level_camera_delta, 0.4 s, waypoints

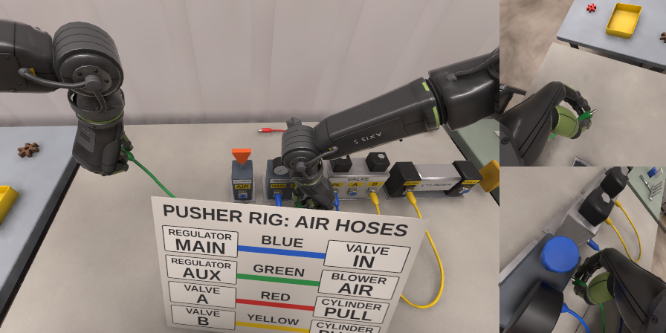R 128 543 296, -31 95 -5, 95 31 3, 9, tips 16 34 124, 24 58 125, 6 58 125, -11 43 56, -22 42 51. L -249 367 315, 8 85 51, 59 -45 66, 10, tips 15 -34 124, 24 -58 125, 6 -59 125, -10 -43 56, -22 -42 51. Base. Camera 600, 0 79 61, 100 0 0

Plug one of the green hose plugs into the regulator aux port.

R500500502500500500491t503528488i497487495m499485492r500500500l501500500 L500500500500500500490t503474489i497513495m499513494r500500500l501501501 B500500500
